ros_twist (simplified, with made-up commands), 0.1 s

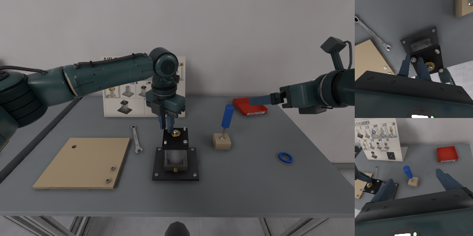R 483 -257 280, 77 28 -57, 34 -94 0, 110. L 498 35 160, 0 0 -100, -56 -83 0, 20. Base. Head 0 38. Camera 116 0 495, 79 0 -62, 0 -100 0

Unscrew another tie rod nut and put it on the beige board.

right_twist: {linear: {x: 0.000, y: 0.000, z: 0.000}, angular: {x: 0.00, y: 0.00, z: 0.00}}
right_gripper: {position: 0.110}
left_twist: {linear: {x: 0.001, y: -0.001, z: -0.005}, angular: {x: 0.00, y: 0.00, z: -0.30}}
left_gripper: {position: 0.020}
cmd_vel: {linear: {x: 0.000, y: 0.000}, angular: {z: 0.00}}
head: {pan: 0.00, tilt: 0.00}
